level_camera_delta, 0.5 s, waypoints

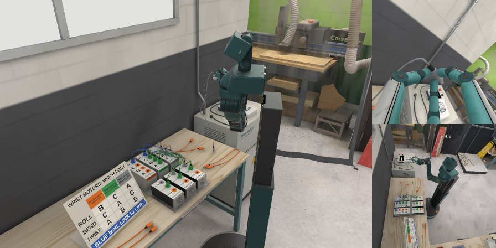R 200 638 1857, -34 2 94, 93 -10 34, 15, tips 0 -16 151, 14 8 151, -13 8 151. Base. Camera 1252, -1 48 88, 100 2 0

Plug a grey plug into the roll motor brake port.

R386646431475484494485t501505497i492489494m505503498 B500500500
